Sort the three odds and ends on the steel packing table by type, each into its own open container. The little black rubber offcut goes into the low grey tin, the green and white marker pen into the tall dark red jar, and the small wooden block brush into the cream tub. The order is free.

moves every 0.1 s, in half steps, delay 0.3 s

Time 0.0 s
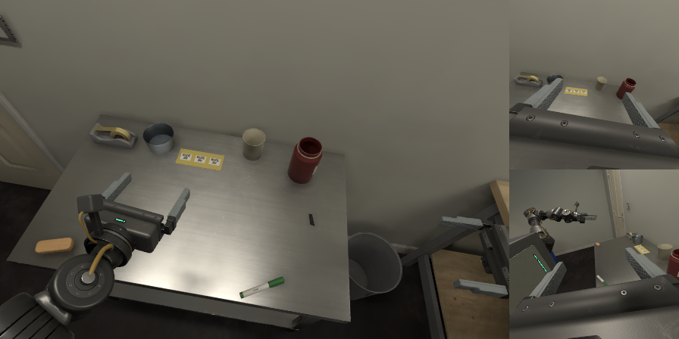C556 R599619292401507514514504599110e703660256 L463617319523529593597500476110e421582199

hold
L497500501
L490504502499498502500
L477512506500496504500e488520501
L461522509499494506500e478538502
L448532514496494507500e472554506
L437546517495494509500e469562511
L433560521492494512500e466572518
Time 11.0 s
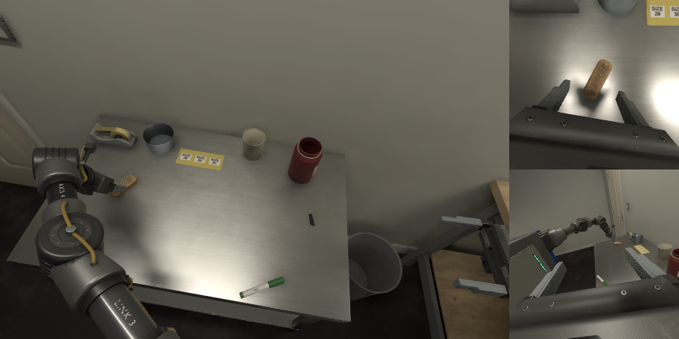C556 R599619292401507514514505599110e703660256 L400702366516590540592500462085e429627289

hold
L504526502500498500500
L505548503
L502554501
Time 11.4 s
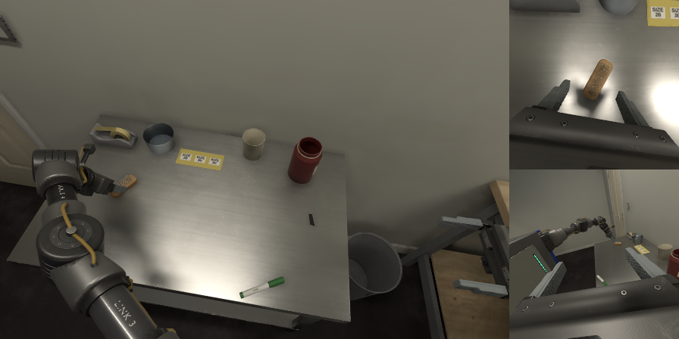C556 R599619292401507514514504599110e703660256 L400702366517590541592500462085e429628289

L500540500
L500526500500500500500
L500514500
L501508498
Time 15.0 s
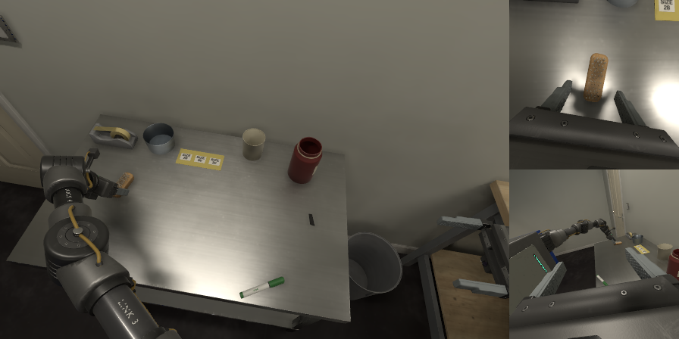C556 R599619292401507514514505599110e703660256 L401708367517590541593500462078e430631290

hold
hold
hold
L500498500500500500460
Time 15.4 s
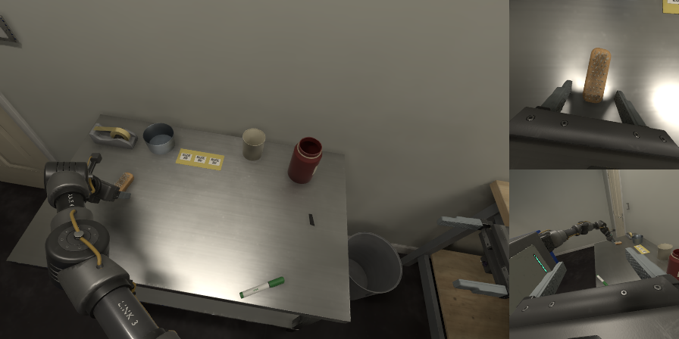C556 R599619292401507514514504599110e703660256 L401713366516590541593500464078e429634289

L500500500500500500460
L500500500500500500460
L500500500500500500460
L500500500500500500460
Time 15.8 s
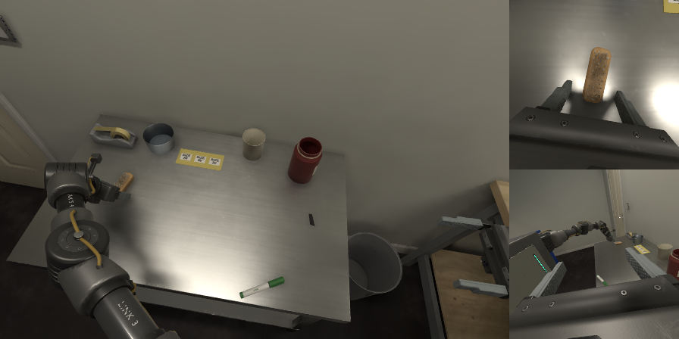C556 R599619292401507514514504599110e703660256 L401713366516590541593500464078e429634289

L500500500500500500460
L500500500500500500490
L500500500500500500490
L500500500500500500490
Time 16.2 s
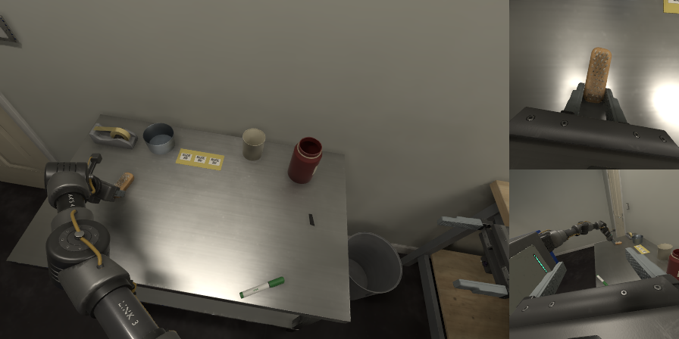C556 R599619292401507514514504599110e703660256 L401713366516590541593500464035e430634289

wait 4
L504478502
L508452502
L519418507501498498500
L530398511500494496500
L542392519500484491500
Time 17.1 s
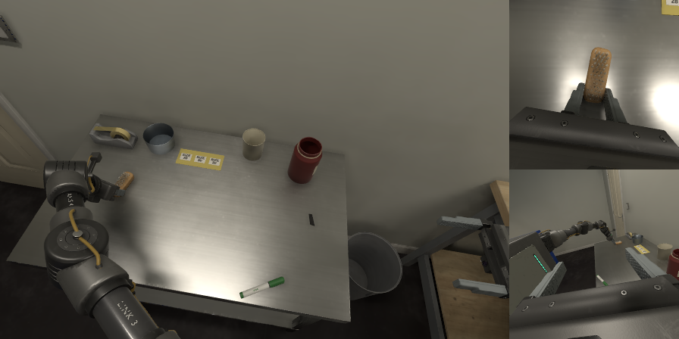C556 R599619292401507514514505599110e703660256 L401711366516590541593500464035e429633289

L552402522498476486500
L552418525497470480500
L549432523498468478500
L549444523499466477500
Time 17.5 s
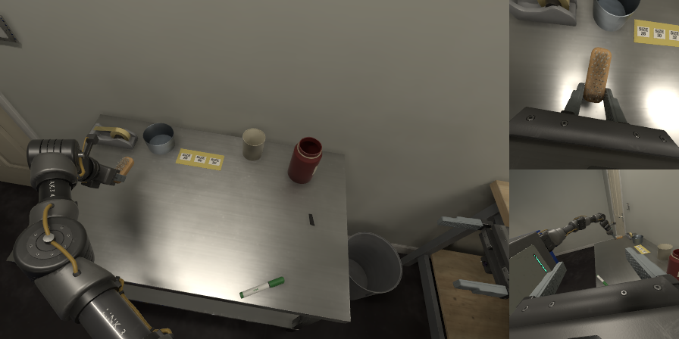C556 R599619292401507514514504599110e703660256 L408691369517589542596496471035e426623285

L551450524499466477500
L552452525497468476500
L557456525497468476500
L560458527497468476500
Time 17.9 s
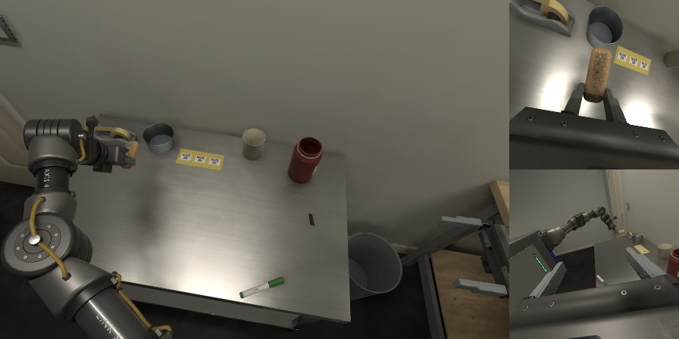C556 R599619292401507514514505599110e703660256 L418677374520587545598481494035e427617285

L560462527497468476500
L561464530497468476500
L561466530495468475500
L566468530495468475500
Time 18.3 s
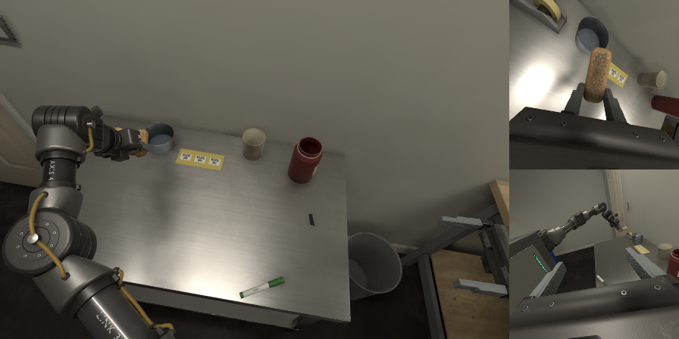C556 R599619292401507514514505599110e703660256 L430669379524585547592465517035e428615287

L568472531496468473500
L568474531496470473500
L566476530496470473500
L568478531493470474500
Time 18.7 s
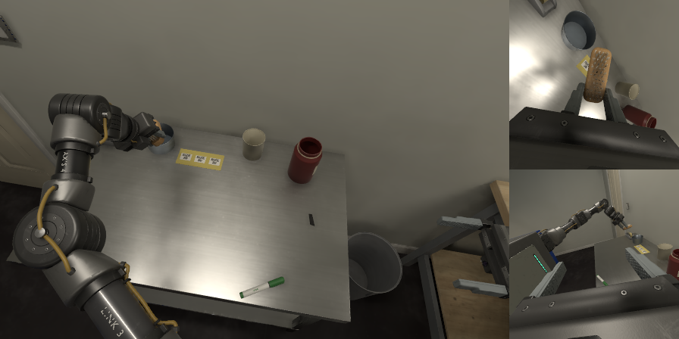C556 R599619292401507514514505599110e703660256 L442662385527582550578451538035e431614290

L569482531493470474500
L569484531493470474500
L569486531494470472500
L569486531494470472500
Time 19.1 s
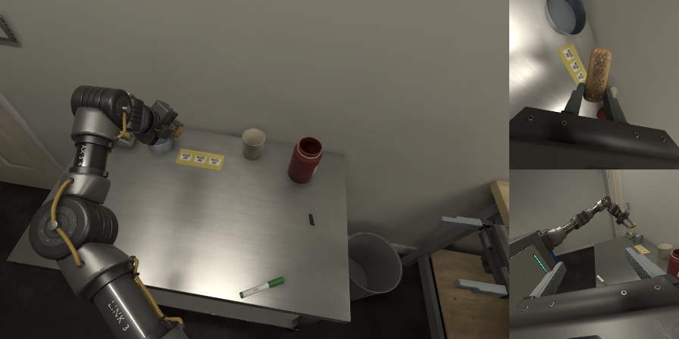C556 R599619292401507514514504599110e703660256 L456657391531579553558440555035e435615294

L565492531491470473500e528502524
L566494530491472473500
L563494530492472471500
L564496529492472471500
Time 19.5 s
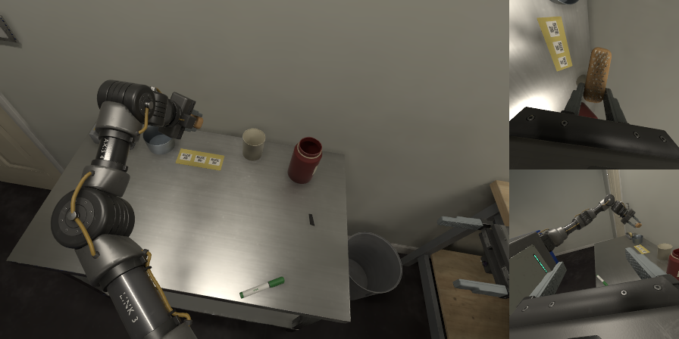C556 R599619292401507514514504599110e703660256 L470655397534576556533435568035e440617299

L564498529491472470500
L560502527491474470500
L559504526491474470500
L556506527492474471500
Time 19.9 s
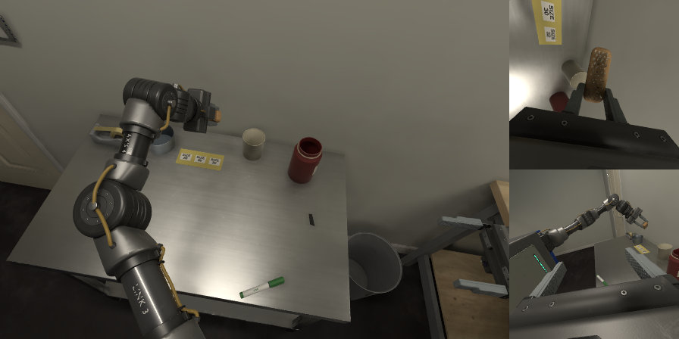C556 R599619292401507514514504599110e703660256 L483654403538572558505436576035e446618304

L554506526491474470500
L551510524490474472500
L550510521488474471500
L548514520489474469500
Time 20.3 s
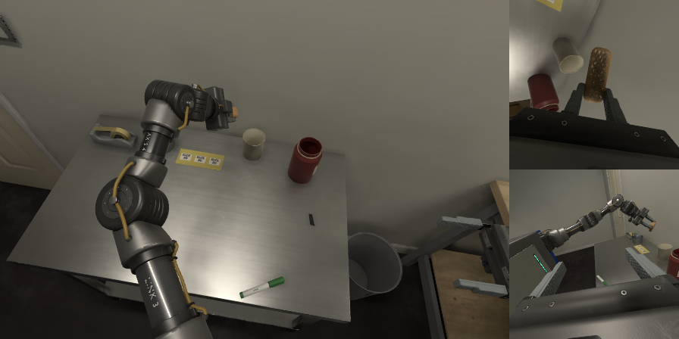C556 R599619292401507514514504599110e703660256 L495655408541568560478443579035e453622308

L544514520489476469500
L540518519489476469500
L535518516489476469500
L531520514489478469500
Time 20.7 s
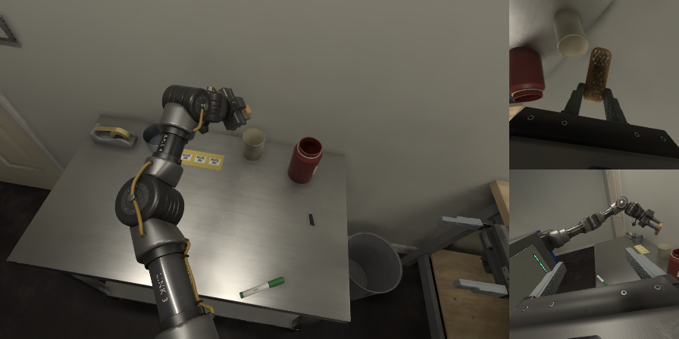C556 R599619292401507514514504599110e703660256 L505658413544565562453458577035e459626312

L528520512489478469500
L524522510487478468500
L520524508489478469500
L513522505491482475500
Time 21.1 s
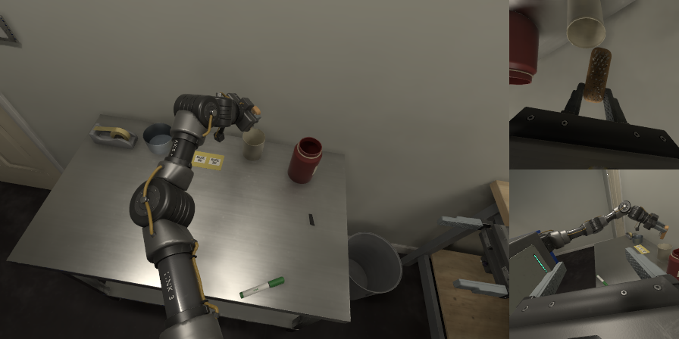C556 R599619292401507514514505599110e703660256 L513661416547561564433477571035e464632313

L507516504492486480500
L504508502495492488500
hold
hold
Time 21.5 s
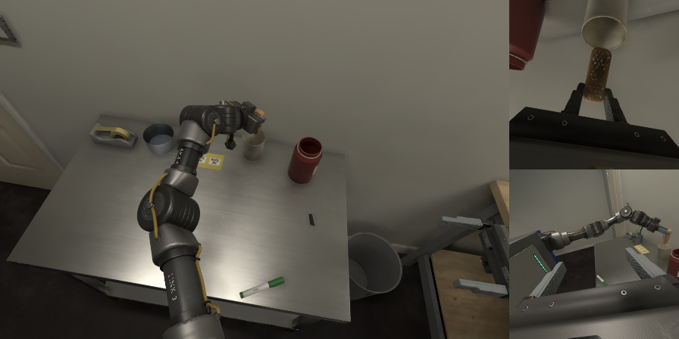C556 R599619292401507514514505599110e703660256 L516666418549557566421496562035e465639314

hold
hold
L497510501
L495526502
L496548503
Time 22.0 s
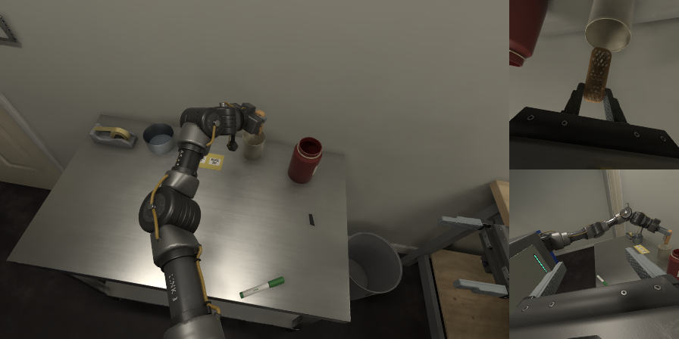C556 R599619292401507514514504599110e703660256 L517667418549556566420500560035e466640313

L499562502
L500572500
L501568498
L499558497
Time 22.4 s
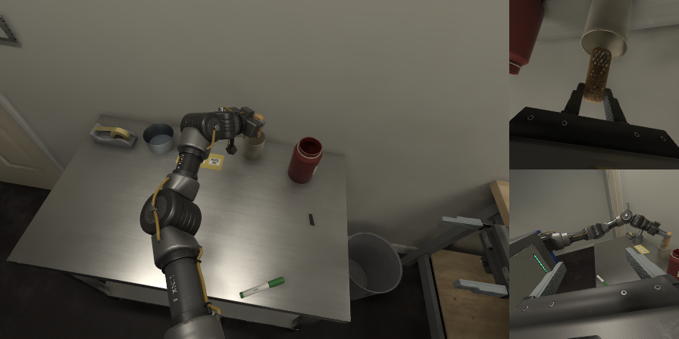C556 R599619292401507514514504599110e703660256 L516674418549556566420500560035e466642313

L498546499
L498532499
L500520500
L500508500
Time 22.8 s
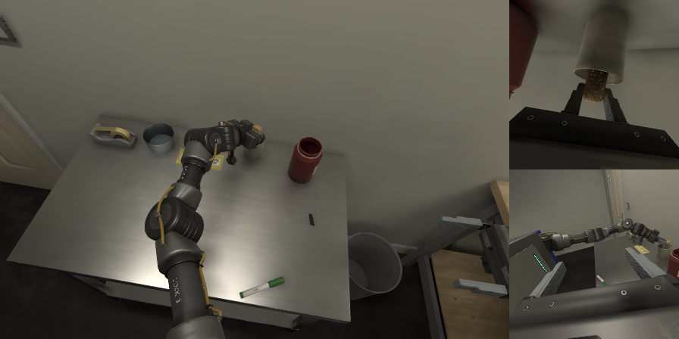C556 R599619292401507514514505599110e703660256 L516687418550556566420500560035e467650312

hold
L501500498
hold
hold
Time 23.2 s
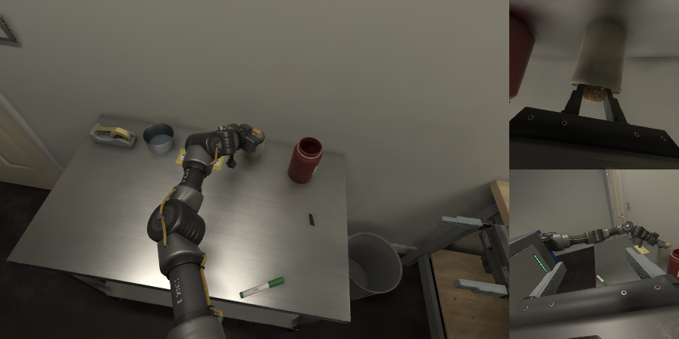C556 R599619292401507514514504599110e703660256 L516691418549556566420500560035e468652311

L500498500500500500515
L500500500500500500508
hold
hold
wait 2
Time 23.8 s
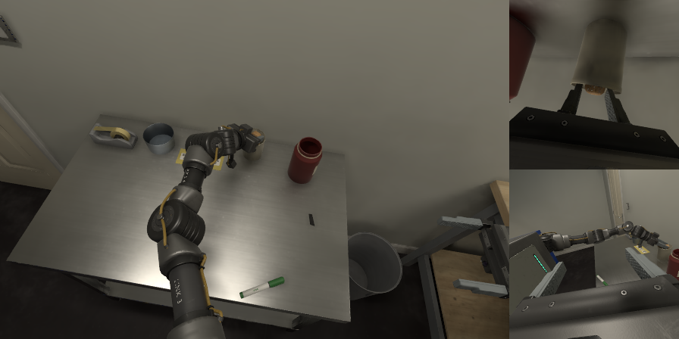C556 R599619292401507514514504599110e703660256 L516691418549556566420500560049e468652311

L497494496
L495486493
L489474486
L487460477e461488484
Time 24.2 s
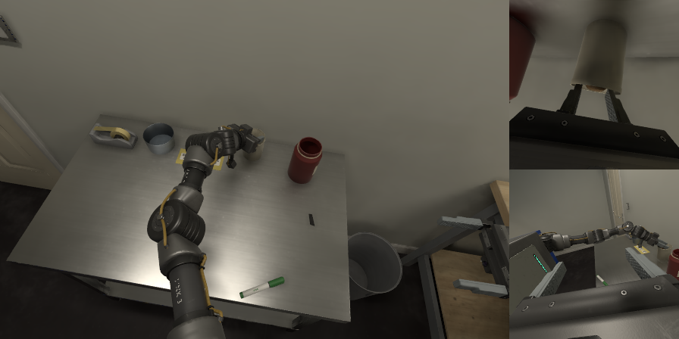C556 R599619292401507514514504599110e703660256 L516691418549556566420500560043e468652311

L486454470
L490456468
L496472473
L498488486
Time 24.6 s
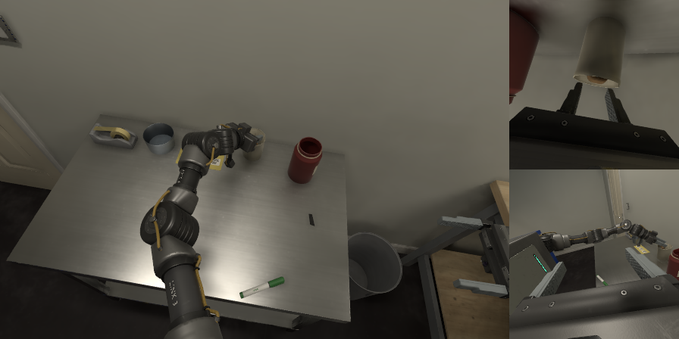C556 R599619292401507514514505599110e703660256 L514686415549556567420500560043e463652310

hold
hold
hold
L507488479502502501500
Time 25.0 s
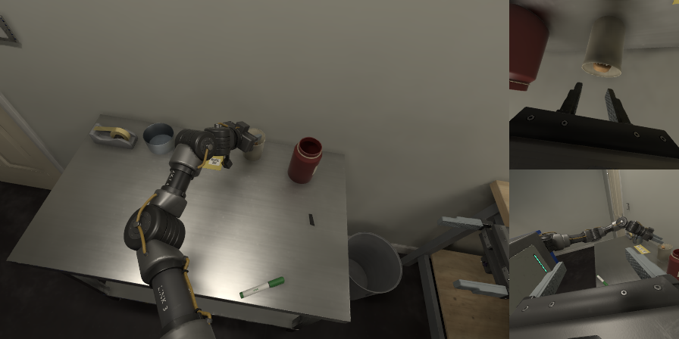C556 R599619292401507514514504599110e703660256 L513680410549556567420500560043e457650307

L515476458503504506500
L520476448507510517500
L525482452509516527500
L526492459509520534500
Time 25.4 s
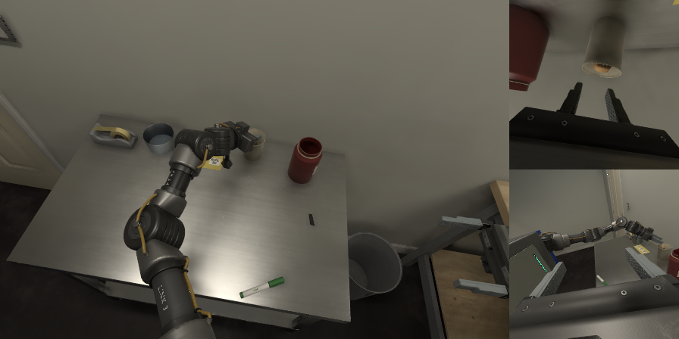C556 R599619292401507514514505599110e703660256 L513679409550556566420500560043e456651307

L526494466509522534500
L524496467509522534500
L525498465509522534500
L526496464507524535500
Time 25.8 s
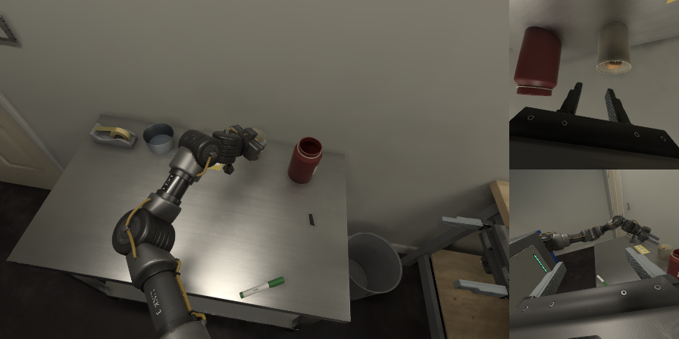C556 R599619292401507514514504599110e703660256 L517676399546560565427483567043e452649305

L528498463507524535500
L530498464508524533500
L533502463506524532500
L530500464506524532500
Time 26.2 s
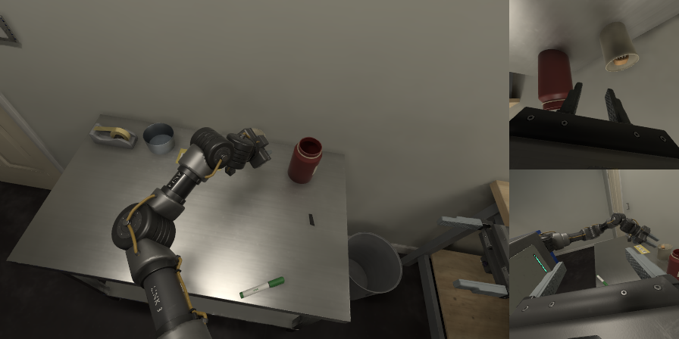C556 R599619292401507514514504599110e703660256 L523675392540567562448461576043e454644307

L533500463506526532500
L534502461503526533500e522464518
L535500462503526533500e526448520
L535500464502526530500e525436517
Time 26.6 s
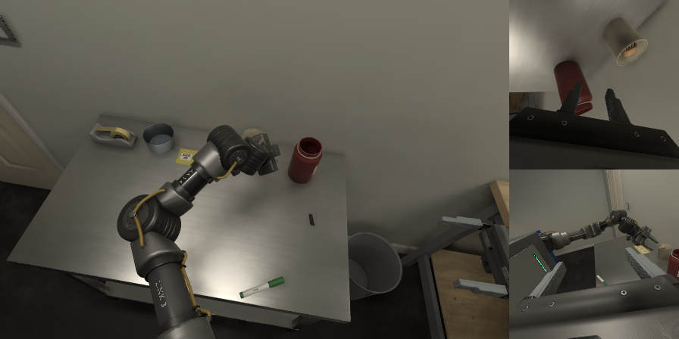C556 R599619292401507514514504599110e703660256 L528675385535572560469448580043e456641309

L535502462502528530500e527436517
L533504463502528530500e531436514
L535504462502528530500e541438517
L535502464500530530500e543430513
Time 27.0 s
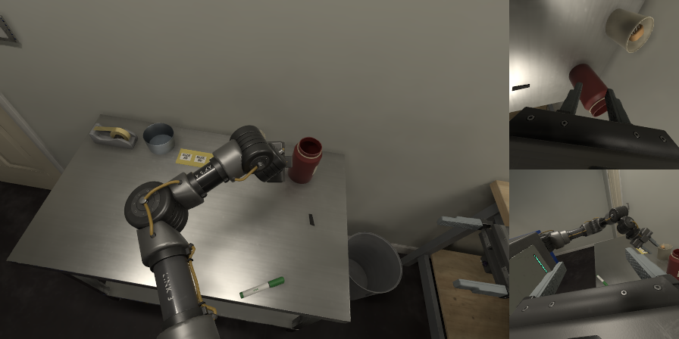C556 R599619292401507514514505599110e703660256 L535675377529577557497442581043e461632312

L535504464500530531500e546432511
L534504466499530529500e554438510
L534504466499530529500e554444508
L533504467499530529500e560448506
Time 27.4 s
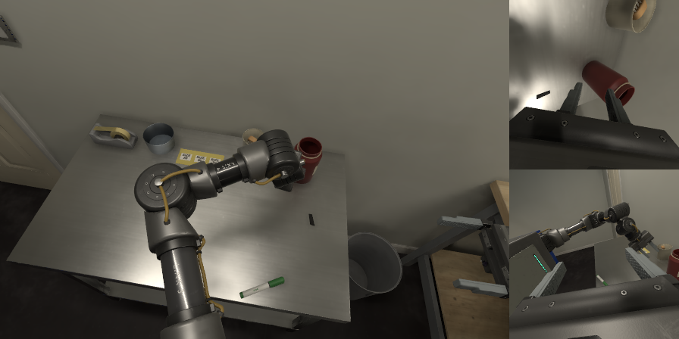C556 R599619292401507514514504599110e703660256 L542676370523582553525442578043e469619315

L532506469499530529500e558458505
L531506471497532528500e560456502
L531506471495532527500e559458499
L529504475495532527500
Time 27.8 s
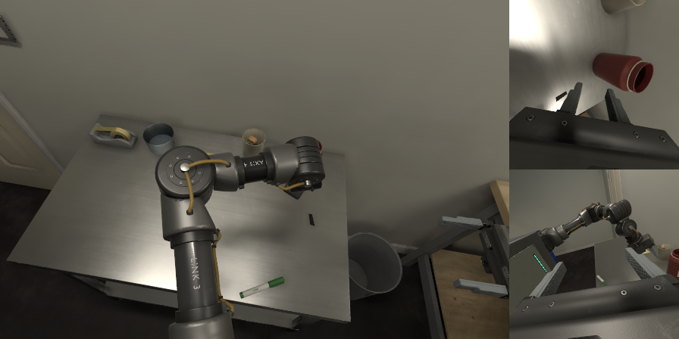C556 R599619292401507514514504599110e703660256 L549677363517586549552450569043e479607317

L529506475496532525500
L527506478496532525500e555480499
L524508479493532526500e558468492
L523506482493532526500e556470491
